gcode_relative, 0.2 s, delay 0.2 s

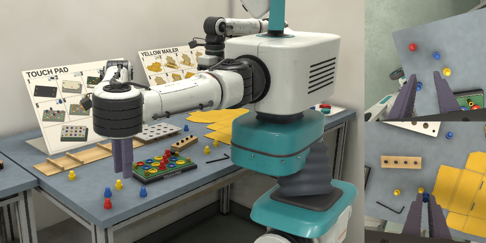R 358 -138 975, 0 0 -100, 0 -100 0, 12. L 307 343 899, 0 -1 -100, 97 -23 0, 34. Base. Camera -446 1027 1354, 60 -74 -30, -78 -63 0

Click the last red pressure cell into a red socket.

T1 G91 G1 X0.0 Y0.0 Z0.0 A0.0 B0.0 C0.0 S0.2
T2 G91 G1 X-2.3 Y23.1 Z-16.6
